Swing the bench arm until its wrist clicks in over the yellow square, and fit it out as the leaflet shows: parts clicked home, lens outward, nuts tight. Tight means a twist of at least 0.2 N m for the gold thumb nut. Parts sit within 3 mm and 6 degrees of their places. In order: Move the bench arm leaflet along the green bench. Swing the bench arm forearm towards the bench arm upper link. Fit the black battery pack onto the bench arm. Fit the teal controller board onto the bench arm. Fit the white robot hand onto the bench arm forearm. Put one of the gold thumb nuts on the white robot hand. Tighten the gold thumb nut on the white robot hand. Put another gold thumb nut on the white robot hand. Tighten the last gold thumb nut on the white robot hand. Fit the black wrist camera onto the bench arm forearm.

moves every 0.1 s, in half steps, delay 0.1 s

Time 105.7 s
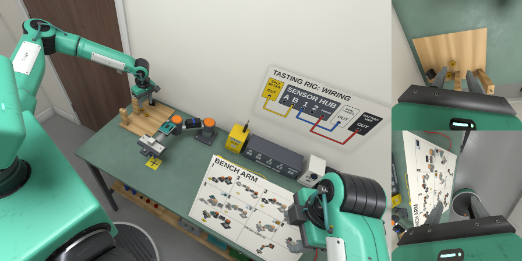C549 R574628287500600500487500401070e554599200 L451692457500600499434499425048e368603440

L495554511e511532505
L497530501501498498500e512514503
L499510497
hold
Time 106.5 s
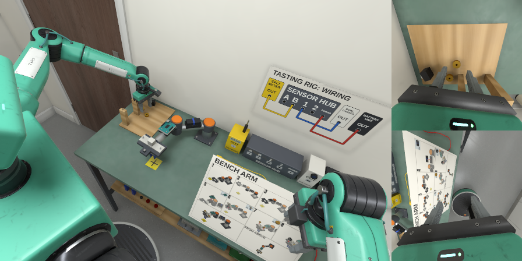C549 R574628287500600500487500401070e554599200 L451702460500600500438500422044e369607441

L498532499
L497544501
L498540499
L497534498
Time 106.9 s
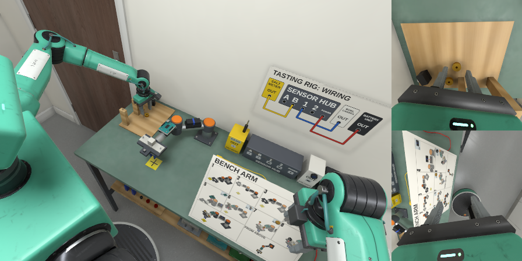C549 R574628287500600500487500401070e554599200 L451709460500600500438500422044e371611441

L498522499
L498516499
L498508499
L498504499500500500460
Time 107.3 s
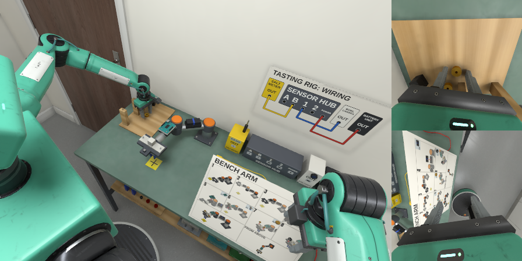C549 R574628287500600500487500401070e554599200 L451714460500600500438500422044e372613441

L498502499500500500460
L498502499500500500460
L498500499500500500490
L498500499500500500490
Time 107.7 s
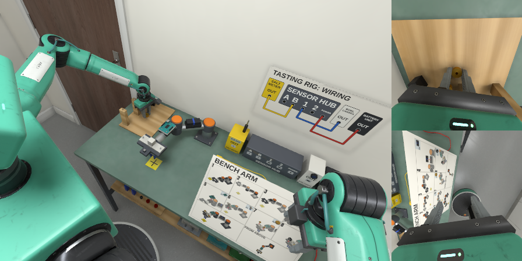C549 R574628287500600500487500401070e554599200 L451715460500600500438500422025e372613441

L498500499500500500490
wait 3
L498470499
L498438496
L503406481500502500500e482454495
L512392460500506500500
